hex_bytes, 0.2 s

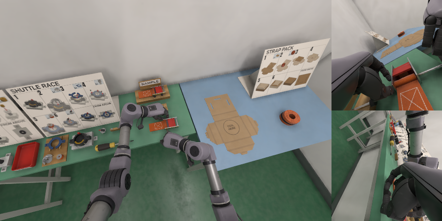R 15 736 195, -11 84 53, -99 -16 4, 3, tips 15 33 108, 22 57 110, 5 45 63, -12 42 56, -28 39 51. L -7 719 320, 40 92 4, -85 39 -34, 4, tips 15 -33 125, 22 -60 125, 5 -43 74, -11 -40 66, -27 -38 60. Base. Head -11 63. Camera 741, 0 89 45, 100 0 0

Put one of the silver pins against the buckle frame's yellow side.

7B6816833800800800FFF800800800800800800800800800800800800800800800806802800800800800F67800800800800800800800800800800800800800800800800800800800800
